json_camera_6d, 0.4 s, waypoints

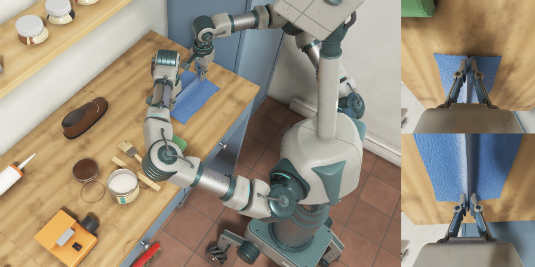R 0 -216 1384, -5 56 82, -81 -51 30, 6. L -110 -96 1294, -5 55 83, -81 -51 29, 6. Camera 1052, 5 -56 -82
{"right": {"position": [0.000, -0.216, 1.384], "rotation": [-0.589, 0.648, -0.483, -0.807, -0.511, 0.296], "gripper": 0.006}, "left": {"position": [-0.110, -0.096, 1.294], "rotation": [-0.584, 0.660, -0.472, -0.810, -0.509, 0.291], "gripper": 0.006}}

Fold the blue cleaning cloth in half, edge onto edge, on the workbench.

{"right": {"position": [-0.031, -0.282, 1.337], "rotation": [-0.588, 0.650, -0.481, -0.778, -0.617, 0.118], "gripper": 0.000}, "left": {"position": [-0.142, -0.161, 1.245], "rotation": [-0.587, 0.656, -0.475, -0.779, -0.617, 0.110], "gripper": 0.000}}
